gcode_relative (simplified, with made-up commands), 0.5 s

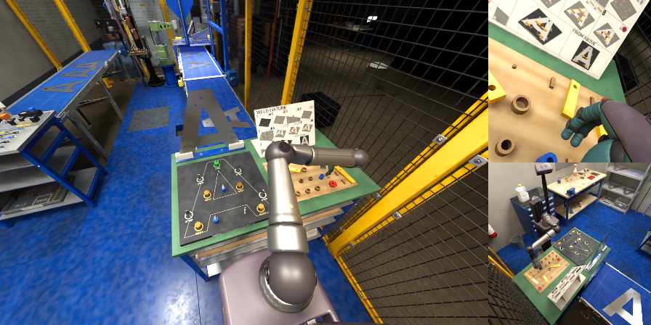R 452 -470 80, 0 0 -100, 96 -29 0, 37, tips 15 21 124, 24 73 125, 6 72 125, -10 40 66, -21 39 59. Base. Camera 20 128 758, 66 -20 -72, -29 -96 0

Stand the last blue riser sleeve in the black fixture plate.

G91 G1 X-0.2 Y1.0 Z-6.0
